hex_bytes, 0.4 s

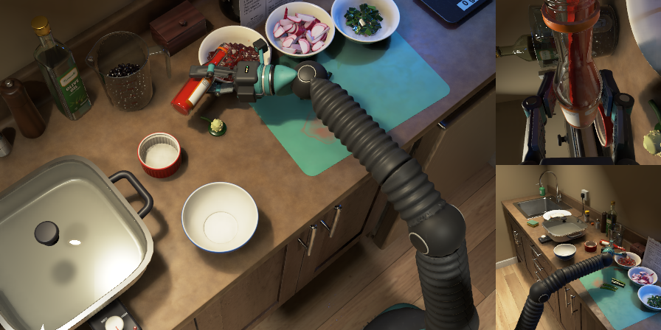R -96 1176 815, -97 19 13, 19 98 -4, 45. Camera 2181, 0 89 46, 100 0 0

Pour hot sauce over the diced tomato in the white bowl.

8018088057DF81479DA2D
